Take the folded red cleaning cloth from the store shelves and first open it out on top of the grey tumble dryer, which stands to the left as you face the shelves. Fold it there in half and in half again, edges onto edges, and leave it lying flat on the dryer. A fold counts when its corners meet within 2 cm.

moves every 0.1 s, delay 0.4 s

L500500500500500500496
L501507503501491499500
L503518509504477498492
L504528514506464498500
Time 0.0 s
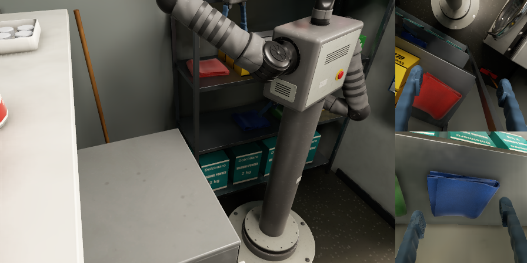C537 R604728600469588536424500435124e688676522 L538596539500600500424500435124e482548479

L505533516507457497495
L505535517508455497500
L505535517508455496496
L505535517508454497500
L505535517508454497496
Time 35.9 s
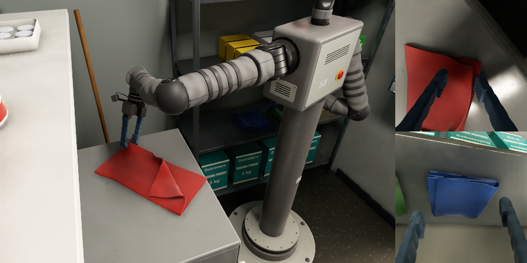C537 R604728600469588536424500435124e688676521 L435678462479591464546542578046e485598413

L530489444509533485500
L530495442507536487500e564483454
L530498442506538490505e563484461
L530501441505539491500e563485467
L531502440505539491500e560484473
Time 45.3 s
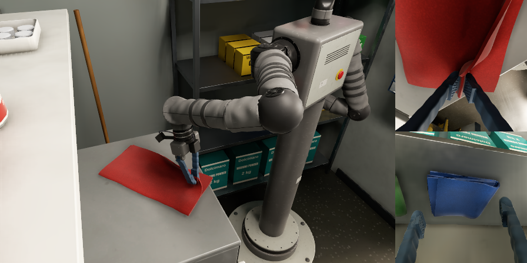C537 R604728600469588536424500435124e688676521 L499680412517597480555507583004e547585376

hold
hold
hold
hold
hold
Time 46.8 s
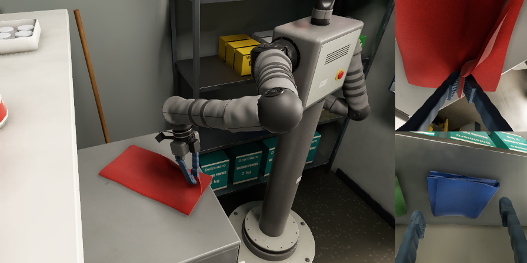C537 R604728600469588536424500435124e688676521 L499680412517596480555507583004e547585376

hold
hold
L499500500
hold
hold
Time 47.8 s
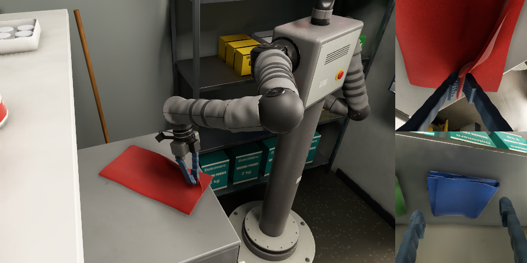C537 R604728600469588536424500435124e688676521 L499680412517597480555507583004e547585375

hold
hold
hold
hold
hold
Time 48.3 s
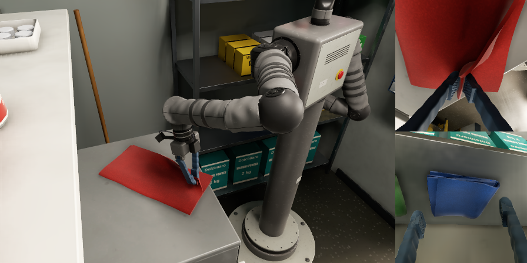C537 R604728600469588536424500435124e688676521 L499680412517597480555507583004e547585375

hold
hold
hold
hold
hold
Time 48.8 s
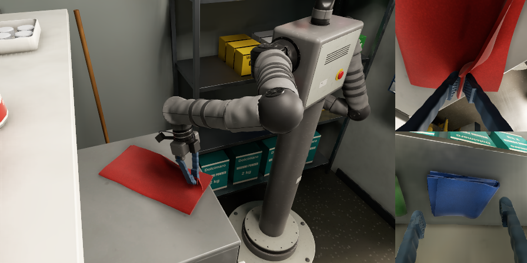C537 R604728600469588536424500435124e688676521 L499680412517597481555507583005e547585376

hold
hold
hold
hold
hold
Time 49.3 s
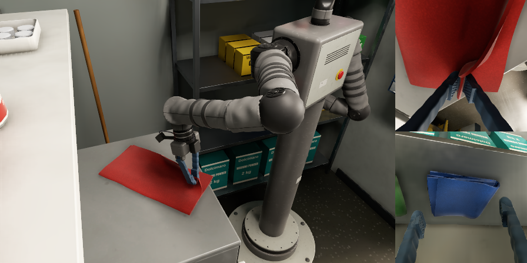C537 R604728600469588536424500435124e688676521 L499680412517597481555507583004e547585375

hold
hold
hold
hold
hold
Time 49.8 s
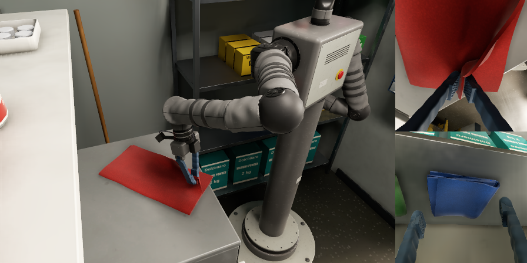C537 R604728600469588536424500435124e688676521 L499680412517597481555507583004e547585375

hold
hold
hold
hold
hold
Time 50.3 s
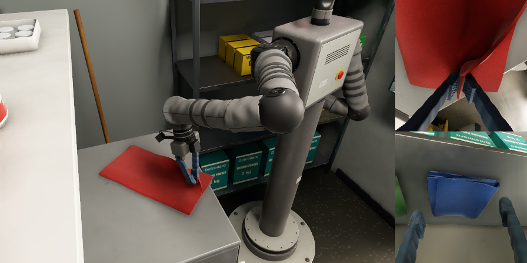C537 R604728600469588536424500435124e688676521 L499680412517597481555507583004e547585375

hold
hold
hold
hold
hold
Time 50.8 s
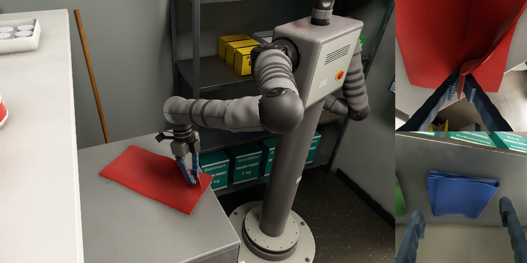C537 R604728600469588536424500435124e688676521 L499680412517597481555507583004e547585375

L500500500500500500516
hold
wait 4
L500500501500500500520
L505498508
L510496517500500500506
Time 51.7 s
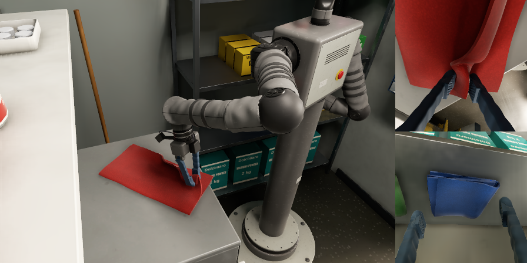C537 R604728600469588536424500435124e688676521 L499680412517597481555507583020e547585375

L512489520501505500500
L511482516503511501506
L507481508506521502500e524490498
L504487502509530503505e534490498
L501493499511536503500e538491499
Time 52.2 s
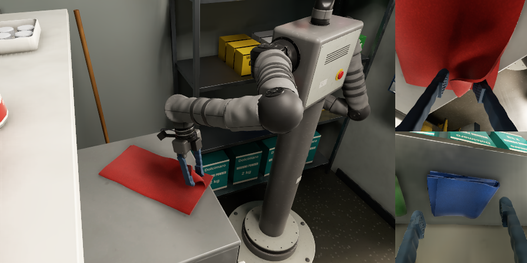C537 R604728600469588536424500435124e688676521 L501679415517597481555507583042e547585376

L500496498512539503505e537483501
L500498497511536503500e521454510
L501499497510531503500e499422522
L501499497508526503500e478403536
L500498498508524503505e463401548
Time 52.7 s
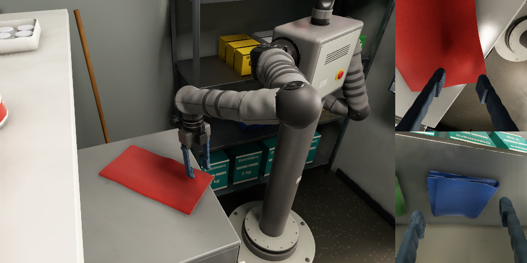C537 R604728600469588536424500435124e688676521 L503674418508599486581502559058e555581375

L500498497509525503500e455412555
L500498497510527503506e456431554
L499498495510529503500e463452545
L499498494510530504500e474471532
L498498493509532505505e486486517
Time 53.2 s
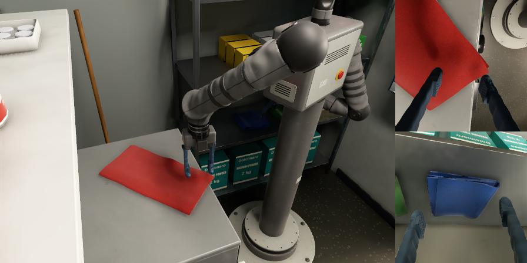C537 R604728600469588536424500435124e688676521 L503673417500600497598500520063e554553385

L499499494510533505500e497496504
L500498495510533504500e504504495
L500499497508525503500e506505493
hold
hold
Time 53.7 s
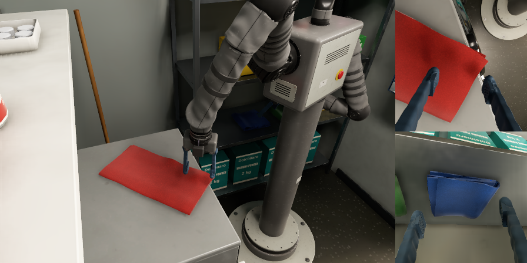C537 R604728600469588536424500435124e688676521 L504672415498599511597504478074e540532401

hold
hold
hold
L481500511498501499500
L461500521496501498500
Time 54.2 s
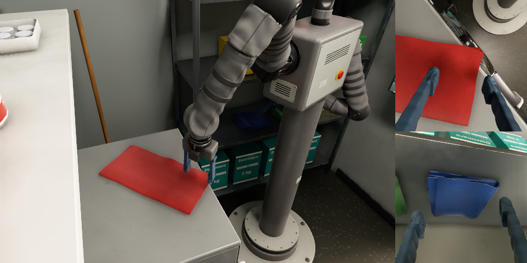C537 R604728600469588536424500435124e688676522 L503672414499598520588510454074e542534400

L446501530494500497500
L441501533494500498500
L441501535494500498500
L440501535494500498500
L439501535494500498500e448508537
L439501535494500498500e452511537
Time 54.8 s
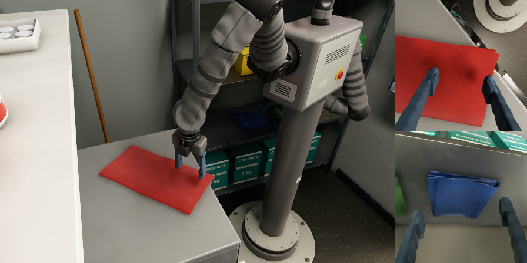C537 R604728600469588536424500435124e688676521 L494672419501599516588507453074e531533405

L439501535494500498500e455514536
L440501535495500499500e459517534
L440501534494500499500e461520533
L440501534494500499500e462523533
L439501534494500498500e463526535
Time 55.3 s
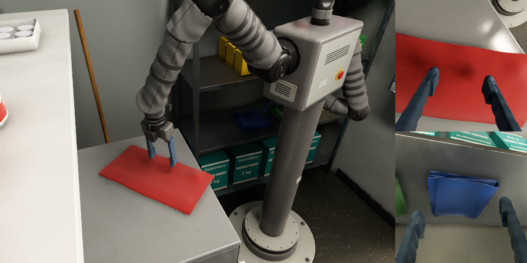C537 R604728600469588536424500435124e687676521 L469672433505600507588499453074e507535420

L443501533495499498500
L459501524
hold
L492500505499500501500
hold
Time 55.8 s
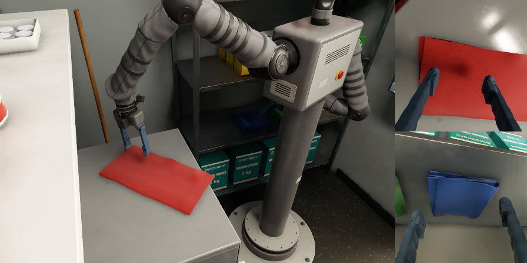C537 R604728600469588536424500435124e687676521 L444672447508600498588492453074e491544434

hold
hold
L501511499
L501521500500498500500
L502529500
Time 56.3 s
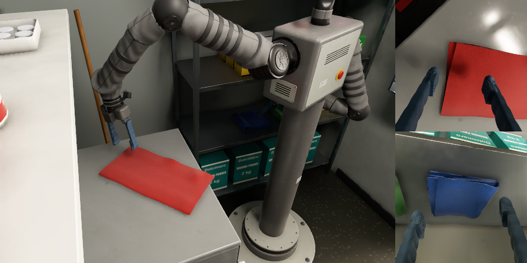C537 R604728600469588536424500435124e688676521 L434673453510599495588489454074e484549440

L502528500500498500500
L502524500
L501518500
L500511500
L500505500
